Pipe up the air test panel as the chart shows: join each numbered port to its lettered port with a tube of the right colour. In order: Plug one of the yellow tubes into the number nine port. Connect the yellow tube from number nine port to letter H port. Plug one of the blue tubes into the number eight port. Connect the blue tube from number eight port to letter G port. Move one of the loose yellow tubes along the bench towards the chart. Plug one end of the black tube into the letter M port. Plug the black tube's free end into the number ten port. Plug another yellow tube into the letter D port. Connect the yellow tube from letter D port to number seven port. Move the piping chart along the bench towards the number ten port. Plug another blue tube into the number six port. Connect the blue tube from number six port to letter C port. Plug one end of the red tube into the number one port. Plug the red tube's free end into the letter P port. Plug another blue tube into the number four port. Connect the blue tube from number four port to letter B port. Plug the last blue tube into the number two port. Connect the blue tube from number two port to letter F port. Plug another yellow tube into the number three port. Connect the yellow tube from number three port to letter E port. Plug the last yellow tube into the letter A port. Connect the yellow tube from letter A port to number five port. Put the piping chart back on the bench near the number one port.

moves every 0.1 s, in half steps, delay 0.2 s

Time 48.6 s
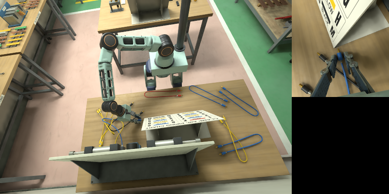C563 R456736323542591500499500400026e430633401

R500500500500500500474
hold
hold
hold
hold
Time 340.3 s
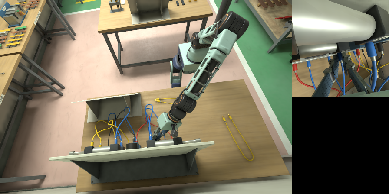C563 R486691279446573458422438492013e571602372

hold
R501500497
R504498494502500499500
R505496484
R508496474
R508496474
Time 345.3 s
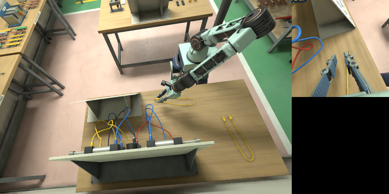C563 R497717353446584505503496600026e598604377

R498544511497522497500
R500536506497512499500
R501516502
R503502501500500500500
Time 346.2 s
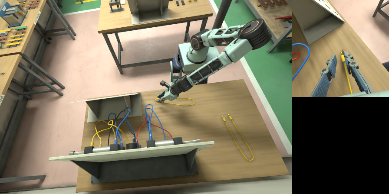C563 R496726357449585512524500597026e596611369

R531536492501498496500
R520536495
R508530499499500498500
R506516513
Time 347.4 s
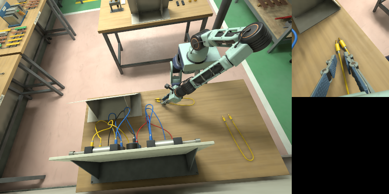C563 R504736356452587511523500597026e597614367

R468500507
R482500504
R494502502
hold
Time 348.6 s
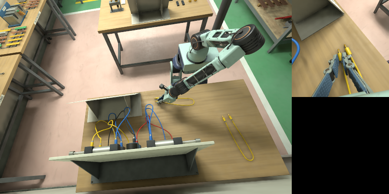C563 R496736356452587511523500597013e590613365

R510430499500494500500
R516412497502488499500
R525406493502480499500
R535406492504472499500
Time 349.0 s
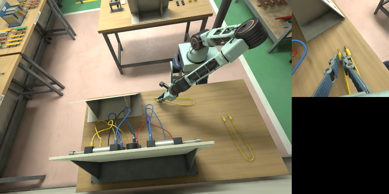C563 R497727356452587510521500598013e593608371

R544420491504466499500
R545436491504464499500
R542450488506464498500
R540458482508462497500
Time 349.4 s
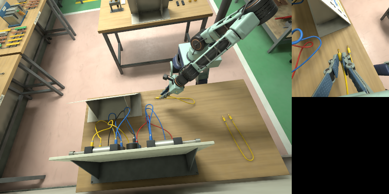C563 R504707355452588501500499600013e600596390

R536468477508462499500
R533474474507464502500
R532478470507464502500
R531482466509464501500
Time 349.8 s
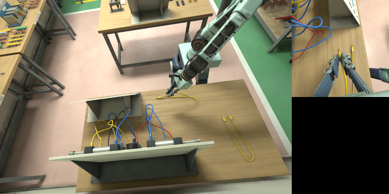C563 R513698351454588492473495596013e601589406

R528488463509464501500
R527490461510464503500
R526492459508464504500
R524494458508464506500
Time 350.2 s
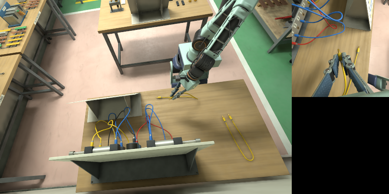C563 R520694344456588485448488584013e599587413

R521498457508464506500
R520500455508464506500
R519500456506464506500
R518502454507464508500
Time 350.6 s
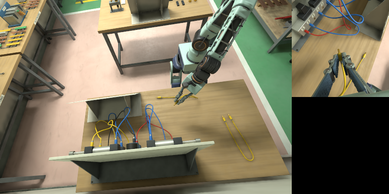C563 R525693335457588479428480566013e595585413

R515504451505464509500
R510506450505464509500
R504508450506464511500
R497510448504464511500
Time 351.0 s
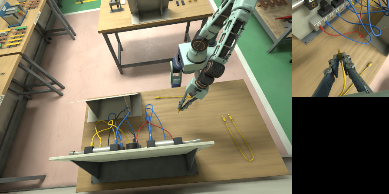C563 R529693325458587472414472544013e593585410

R488516441504464511500
R474522437502466512500
R456532435501468515500
R439538434499468515500
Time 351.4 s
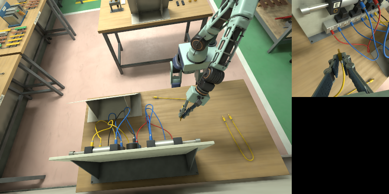C563 R529695313459584465409463518013e590587402

R427540441498470511500
R424538452496472508500
R426538464494474506500
R430538473492478503500
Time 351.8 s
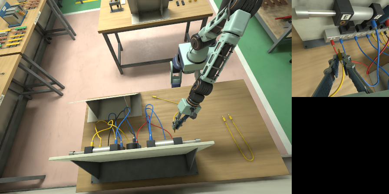C563 R517703299460580456411454497013e580592388

R432538481492484501500
R441540482492494501500
R453548480494502500500
R468548479496510499500
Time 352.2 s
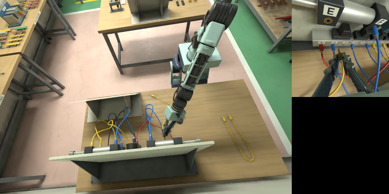C563 R501712292465577446415450485013e558596382

R477542482497514499500
R490524489498510501500
hold
hold
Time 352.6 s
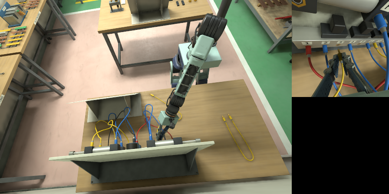C563 R493722288463575446414451491013e553603373

hold
hold
hold
hold
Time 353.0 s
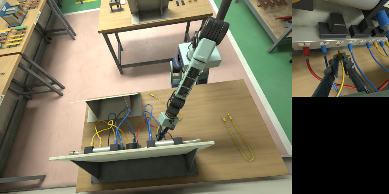C563 R493722287461575446414450493013e554604372

hold
R501500491500502500500
R503500484500504500500
R503500484500504500500
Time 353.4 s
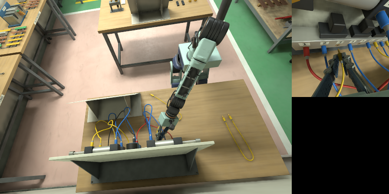C563 R493722287461575446414450493013e554604372

R500500487
R501500489
R502500487
R502498480
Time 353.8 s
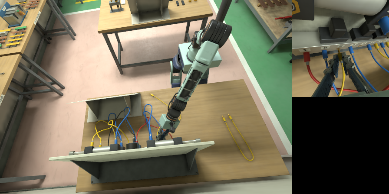C563 R493722284460575447413450495013e557606369

R504500475
R506498468
R507494466
R507494466
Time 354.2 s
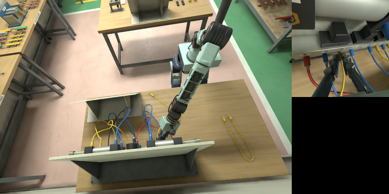C563 R493723281460576448413450495013e557608368

R505496473
R501500491
R500502500
R499502504
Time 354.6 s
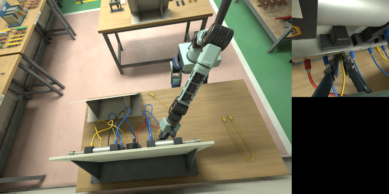C563 R494722280460576449413450495013e559609367

R499502504
R499502504
hold
hold
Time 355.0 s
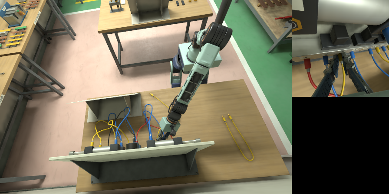C563 R494722280460574446414450495013e557608368

R499502504500500500513
hold
hold
hold
R506490504502500499500
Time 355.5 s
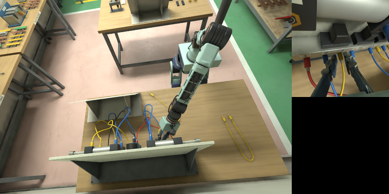C563 R494723281460574446414450495026e557608368

R514474516
R524458528
R538448538501500497500
R551442544502502495500
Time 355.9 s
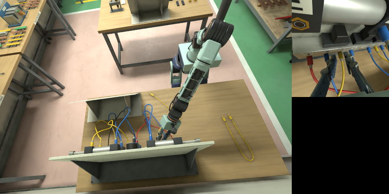C563 R496719283460575447413450494026e558605370

R563440548502506493500
R572444549502510493500
R576446548502510493500
R564452546501514491500
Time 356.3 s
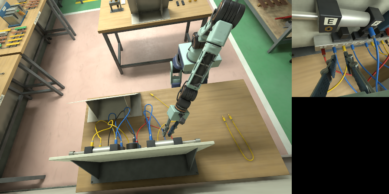C563 R507706293462577448411454496026e567595382

R533468541499524492500
R507484533499532492500
R488496527497536492500e552514493
R477500525496538493500
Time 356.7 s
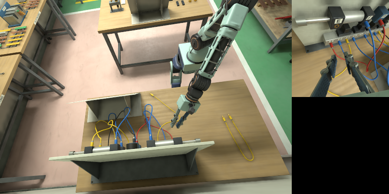C563 R518698302460579453409459509026e581589394

R476502523494536494500
R476504527494536496500
R476508536494536496500
R480508541494536496500
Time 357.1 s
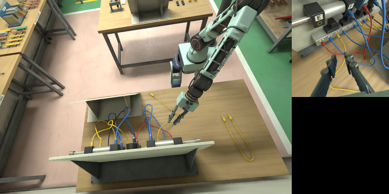C563 R514698308453580462413466535026e590592392

R480508547492536496500
R483510555492536496500
R485512562492536496500
R485514567493538498500
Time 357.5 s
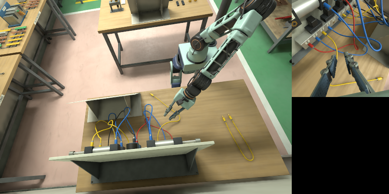C563 R509700317447580471424471559026e597595390

R485516567493536498500
R483520567493536498500
R480522564493536498500
R476522559493536498500
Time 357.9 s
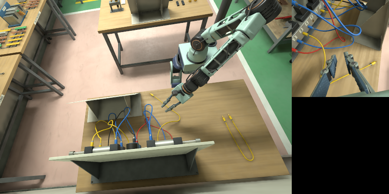C563 R506703332443580482443477579026e604598389

R472526554492536496500
R468528549490536497500
R467532545491536499500
R466530541493536498500
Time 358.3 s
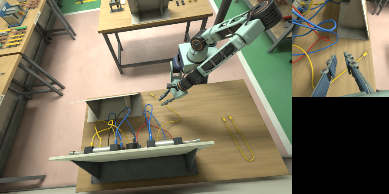C563 R500708344441580492466484592026e606602385

R466526537493536498500
R468524536493536498500
R473520532493534498500
R476514534493536498500
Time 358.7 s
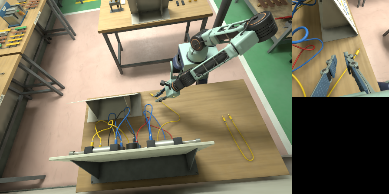C563 R493715353442581504492490599026e603608375

R479510532494536500500
R484504529494536500500
R486500528493536498500
R488500527495536498500
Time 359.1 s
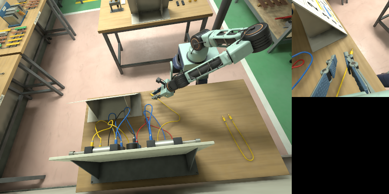C563 R488718360445582515519495598026e600615368

R490502527496536499500
R491508524496536499500
R491518524496536499500
R493530522496532499500
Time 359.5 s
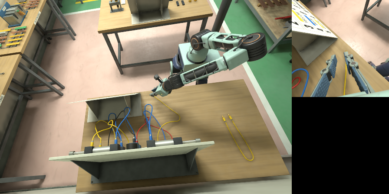C563 R485718366451583526545498589026e598621362

R496540514497522499500
R498534507497512499500
R499516503
hold
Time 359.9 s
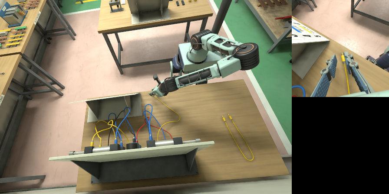C563 R484725370458585533563500578026e593628356

R500500500
hold
R500508500
R501524502499498496500e489504493
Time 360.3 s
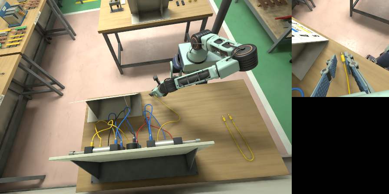C563 R484726370459585533563500577026e591629355

R501534504498498494500
R501536502
R501532502497500499500
R500526500
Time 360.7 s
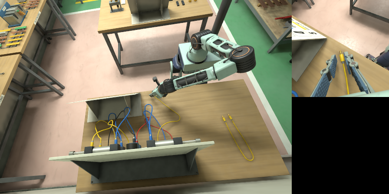C563 R484731371461586532563499578026e589630354

R500516500
hold
hold
hold
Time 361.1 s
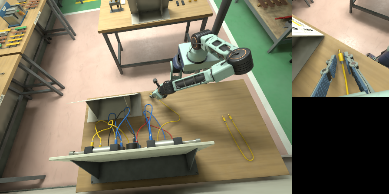C563 R484736371461587531563500578026e587631352

R500500500500500500474
hold
hold
hold
hold
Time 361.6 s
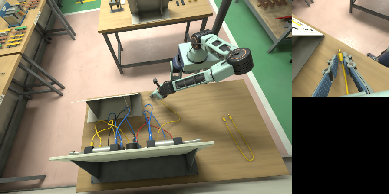C563 R484736371461587531563500578014e587631352

hold
R502486499
R503458497500498500500
R513432494500492500500
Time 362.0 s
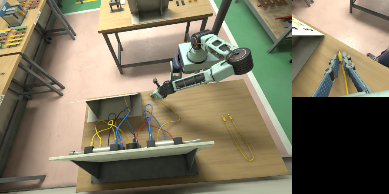C563 R484736371461587531563500578013e587631352

R525418487500484500500
R537416479503474501500
R548424473503468501500
R552436467503464501500e572460568
